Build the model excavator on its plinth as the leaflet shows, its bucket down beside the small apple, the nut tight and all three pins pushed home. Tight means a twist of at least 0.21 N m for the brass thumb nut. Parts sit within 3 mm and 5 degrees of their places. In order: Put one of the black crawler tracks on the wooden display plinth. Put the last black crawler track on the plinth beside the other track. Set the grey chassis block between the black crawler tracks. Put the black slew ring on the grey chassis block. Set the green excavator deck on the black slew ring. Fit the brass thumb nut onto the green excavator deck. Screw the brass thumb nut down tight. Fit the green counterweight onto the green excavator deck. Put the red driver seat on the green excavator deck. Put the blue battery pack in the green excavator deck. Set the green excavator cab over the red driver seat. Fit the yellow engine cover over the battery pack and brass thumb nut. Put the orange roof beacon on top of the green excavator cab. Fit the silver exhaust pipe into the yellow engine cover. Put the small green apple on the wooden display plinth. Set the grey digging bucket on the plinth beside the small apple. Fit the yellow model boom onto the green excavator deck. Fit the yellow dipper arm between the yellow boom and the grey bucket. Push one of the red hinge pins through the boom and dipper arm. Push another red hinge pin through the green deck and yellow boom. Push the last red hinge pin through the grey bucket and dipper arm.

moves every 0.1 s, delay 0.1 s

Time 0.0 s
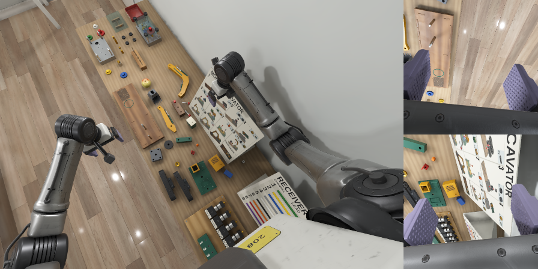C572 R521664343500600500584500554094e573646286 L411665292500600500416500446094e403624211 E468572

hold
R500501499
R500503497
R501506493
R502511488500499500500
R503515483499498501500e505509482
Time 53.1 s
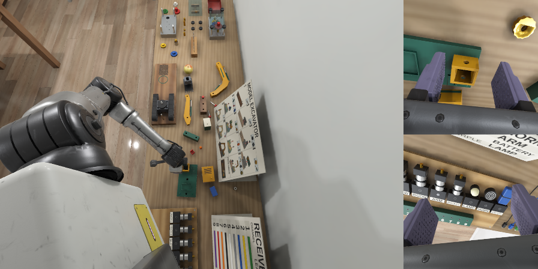C569 R509684171499600498551499414094e441622130 L474720293500600500505500600061e417630333 E561569

hold
hold
hold
L504502500500500500494
L509505499
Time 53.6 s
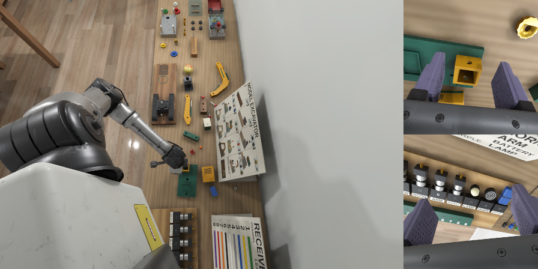C569 R509684171499600498551499414094e441622130 L474721293500600500505500600061e418631333 E561569

L513509498
L513512499
L511515500
L508516500
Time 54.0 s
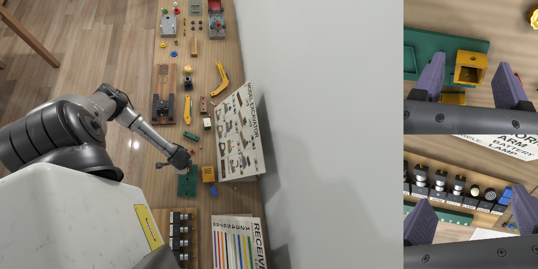C569 R509684171499600498551499414094e441622130 L480726293500600500505500600061e422635330 E561569

L505513499
L503509499
hold
L500501501
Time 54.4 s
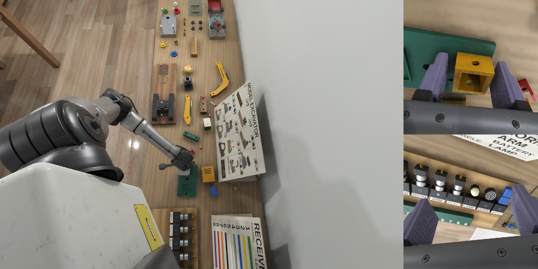C569 R509684171499600498551499414094e441622130 L481730292500600500505500600055e424637328 E561569

hold
hold
L500500500500500500472
hold
hold
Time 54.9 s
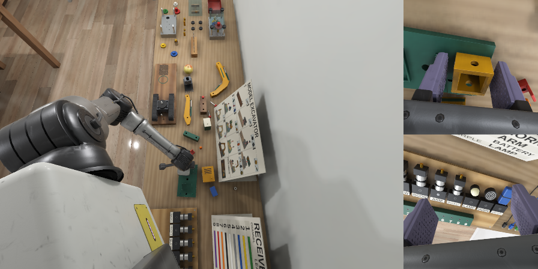C569 R509684171499600498551499414094e441622130 L481730293500600500505500600054e424637328 E561569

hold
hold
hold
L500499500
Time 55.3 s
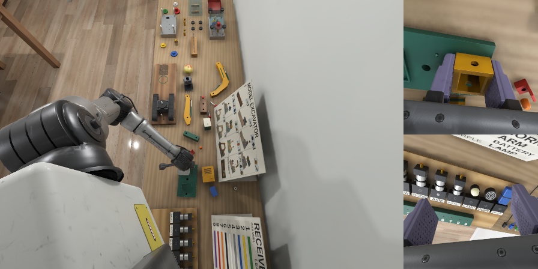C569 R509684171499600498551499414094e441622130 L481730293500600500505500600039e424637328 E561569

L499496501
L498492505
L495485514
L492479523
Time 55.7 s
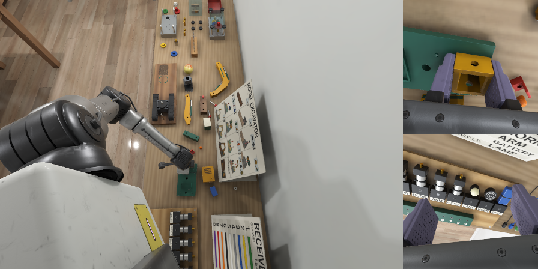C569 R509684171499600498551499414094e441622130 L480726295500600500505500600039e422634331 E561569

L487476535
L483475545
L481477552
L480480554
